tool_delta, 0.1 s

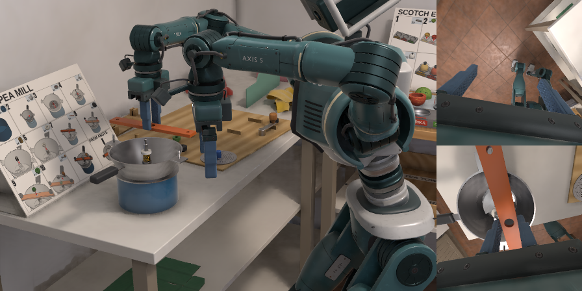R -178 596 1670, 0 100 0, 50 0 87, 30. L -33 522 1255, 0 100 0, -10 0 100, 110. Base. Camera 1658, -1 37 93, 100 3 0

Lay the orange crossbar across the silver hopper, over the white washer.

R501478502500500507470 L500500500
